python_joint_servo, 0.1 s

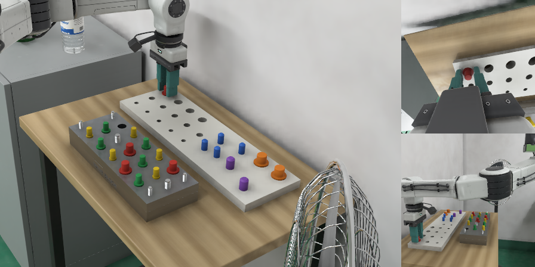R joints -57 78 87 62 -78 -87 -5, 883 230 836, 0 0 -100, 0 -100 0, 29. Torso joints 358. Base. Camera 120 -882 1560, 52 66 -54, 80 -59 5
arm.servo_j([-1.000, 1.366, 1.520, 1.082, -1.369, -1.521, -0.082])
arm.gripper.move(0.029)
torso.move(0.358)
base.move(0.000, 0.000, 0.000)

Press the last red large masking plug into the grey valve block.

arm.servo_j([-1.002, 1.367, 1.520, 1.087, -1.369, -1.522, -0.085])
